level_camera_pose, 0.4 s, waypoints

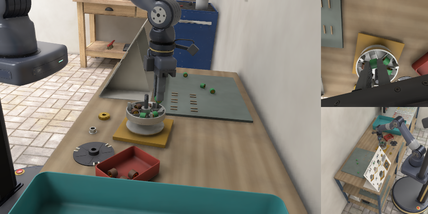R 16 327 749, 0 100 0, 33 0 -95, 14. Base. Camera 445, 3 44 90, 100 -7 0
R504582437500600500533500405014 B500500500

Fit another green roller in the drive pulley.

R504588437500600500533500405000
